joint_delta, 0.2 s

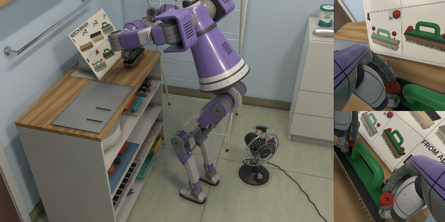R joints 73 42 -49 92 76 -64 -12, 536 -126 69, -13 11 -98, 66 75 0, 23, tips 15 26 124, 24 65 125, 6 65 125, -10 40 66. L joints 99 14 -94 100 46 -113 151, 489 30 68, 16 -7 -98, -43 -90 0, 24, tips 16 -27 125, 24 -66 125, 6 -65 125, -10 -40 66. Torso joints 424. Base. Camera -819 1501 1081, 47 -66 -59, -83 -56 -3

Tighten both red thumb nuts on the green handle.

R458527503602330528784497t500502500i500499500m500499500r500500500 L533559450586453605379499t500502500i500503501m500502500r500500500
